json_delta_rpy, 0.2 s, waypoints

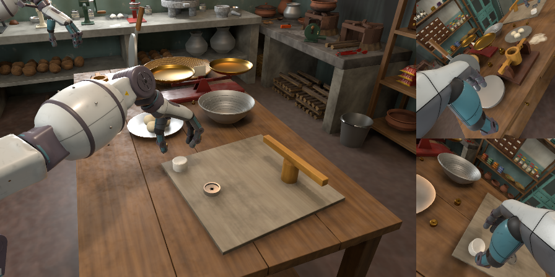R 422 -729 882, 0 0 -100, 80 -60 0, 65, tips 21 15 153, 30 101 155, 6 101 155. L 825 98 1002, 0 0 -100, -31 95 0, 90, tips 21 -3 153, 30 -113 155, 6 -113 155. Base. Camera -286 -1153 1397, 78 35 -52, 41 -91 0

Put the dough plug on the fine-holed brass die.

{"right": {"position": {"x": 0.0, "y": 0.0, "z": -9.0}, "grip": 0.50, "thumb": {"thumb_x": 0.0, "thumb_y": 3.0, "thumb_z": 0.0}, "index": {"index_x": 0.0, "index_y": -2.0, "index_z": 0.0}, "middle": {"middle_x": 0.0, "middle_y": -1.0, "middle_z": 0.0}}, "left": {"position": {"x": -0.1, "y": -0.1, "z": 0.0}, "grip": 0.76, "index": {"index_x": -0.1, "index_y": 0.2, "index_z": -0.1}, "middle": {"middle_x": 0.1, "middle_y": -0.5, "middle_z": 0.0}}}
